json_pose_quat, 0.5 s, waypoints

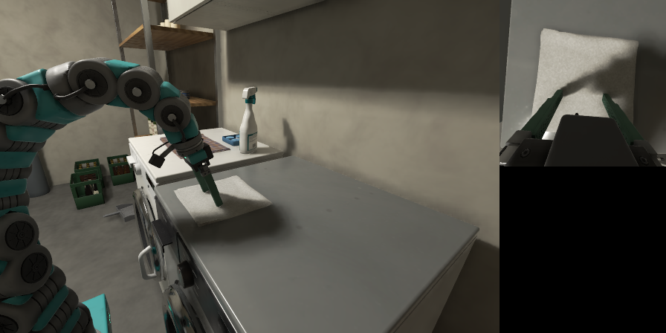R 451 -40 866, 32 -1 -95, -3 -100 0, 79. Camera 233 -537 1155, 53 77 -37, 83 -56 2
{"arm": {"position": [0.451, -0.040, 0.866], "rotation": [0.002, 0.987, -0.015, 0.162], "gripper": 0.079}}

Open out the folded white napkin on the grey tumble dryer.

{"arm": {"position": [0.446, -0.026, 0.863], "rotation": [0.001, 0.987, -0.010, 0.160]}}
